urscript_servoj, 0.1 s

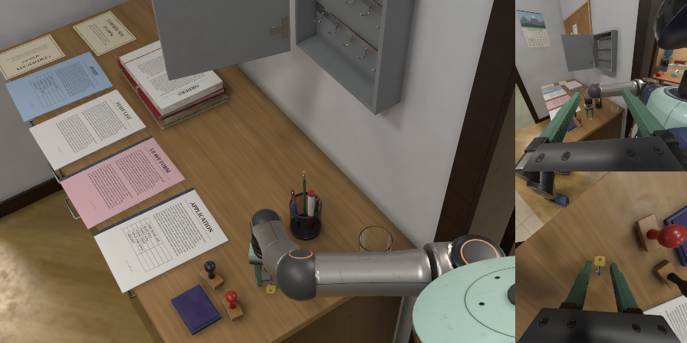R joints 93 -17 125 85 84 57 -162, 454 -367 828, 1 2 -100, 100 10 1, 34. L joints 56 28 14 133 -67 86 14, 270 111 1347, 12 -99 -7, -99 -13 5, 80. Torso joints 383. Camera 221 444 2206, 18 -63 -75, -97 -22 -6
servoj([1.6263, -0.2886, 2.1892, 1.4898, 1.4685, 0.9938, -2.8275]) # right
rq_move(145) # right
servoj([0.9822, 0.4873, 0.2430, 2.3233, -1.1630, 1.4970, 0.2509]) # left
rq_move(0) # left
set_torso([0.383])

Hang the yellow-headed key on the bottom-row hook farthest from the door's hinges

servoj([1.6235, -0.2902, 2.1924, 1.4933, 1.4737, 0.9891, -2.8303]) # right
